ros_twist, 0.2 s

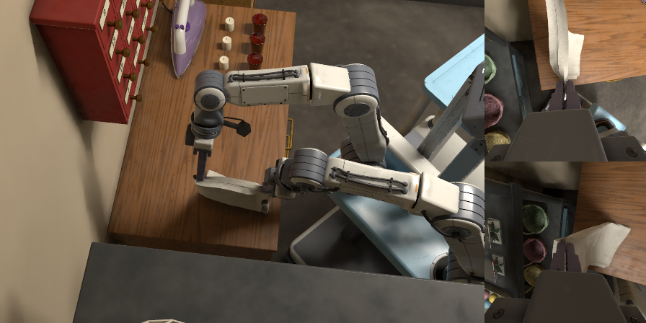R 662 -367 313, 30 19 -94, -66 -67 -34, 2. L 562 -247 313, 5 -35 -94, -71 -67 21, 3. Camera 926 70 1440, -29 -32 -90, -78 63 2

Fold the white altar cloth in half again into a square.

right_twist: {linear: {x: 0.013, y: 0.005, z: 0.105}, angular: {x: 0.09, y: -0.12, z: 0.00}}
right_gripper: {position: 0.000}
left_twist: {linear: {x: 0.017, y: 0.008, z: 0.106}, angular: {x: -0.07, y: 0.00, z: 0.01}}
left_gripper: {position: 0.003}
